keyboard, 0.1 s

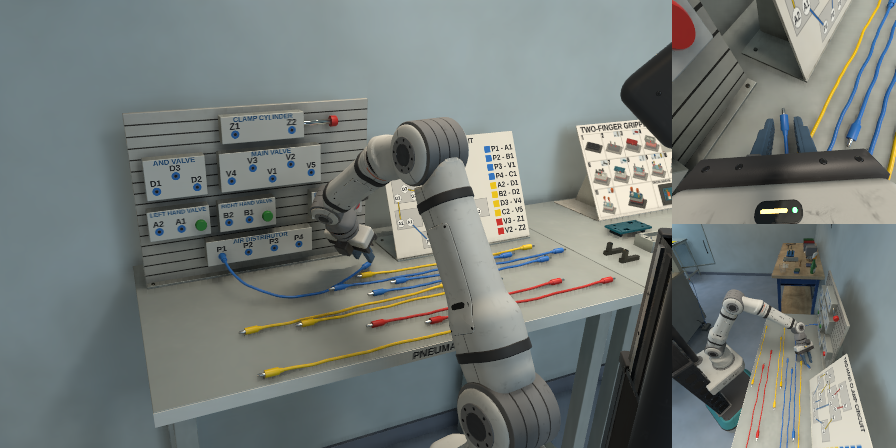R 69 566 1223, 37 77 52, 82 -1 -57, 27. Base. Camera 606, 0 37 93, 100 0 0

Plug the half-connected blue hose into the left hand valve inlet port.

> d1 f7 w3
